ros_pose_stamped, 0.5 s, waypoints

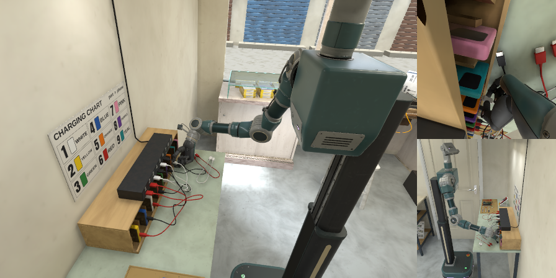R 530 -234 50, 46 88 -8, -11 -3 -99, 0, tips 17 38 105, 18 59 107, 6 45 62, -11 43 56, -22 42 51. Base. Camera 286 590 731, 8 -84 -54, -99 -12 3
pose: {position: {x: 0.5303, y: -0.2343, z: 0.0496}, orientation: {x: -0.706, y: 0.204, z: -0.137, w: 0.665}}
gripper: {position: 0.0000}
thumb: {thumb_x: 0.0166, thumb_y: 0.0379, thumb_z: 0.1052}
index: {index_x: 0.0182, index_y: 0.0595, index_z: 0.1068}
middle: {middle_x: 0.0065, middle_y: 0.0448, middle_z: 0.0623}
ring: {ring_x: -0.0106, ring_y: 0.0433, ring_z: 0.0562}
little: {little_x: -0.0220, little_y: 0.0417, little_z: 0.0509}
base: {forward: 0.0000, left: 0.0000, turn_left: 0.000}

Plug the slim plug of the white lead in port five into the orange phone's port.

pose: {position: {x: 0.5330, y: -0.2384, z: 0.0502}, orientation: {x: -0.706, y: 0.203, z: -0.138, w: 0.664}}
thumb: {thumb_x: 0.0196, thumb_y: 0.0489, thumb_z: 0.0992}
index: {index_x: 0.0203, index_y: 0.0495, index_z: 0.1018}
middle: {middle_x: 0.0065, middle_y: 0.0445, middle_z: 0.0628}
ring: {ring_x: -0.0108, ring_y: 0.0435, ring_z: 0.0559}
little: {little_x: -0.0213, little_y: 0.0409, little_z: 0.0517}
base: {forward: 0.0000, left: -0.0001, turn_left: 0.000}
